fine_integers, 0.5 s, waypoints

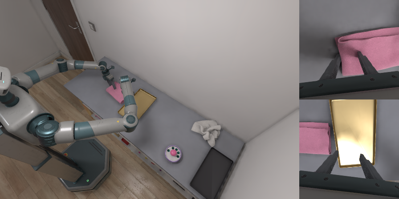R 641 -218 139, 0 0 -100, -18 -98 0, 73. L 701 91 21, -1 -23 -97, -3 -97 23, 59. Base. Camera 170 -857 1283, 42 37 -83, 64 -77 -1
64088,-21766,13861,-31292,2770,-34,7341,70133,9121,2121,29063,-517,-31,5929,0,0,0

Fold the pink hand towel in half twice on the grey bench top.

64121,-21793,13847,-31290,2770,-31,7341,70058,8040,1944,28261,-518,18,4423,24,-3,-3
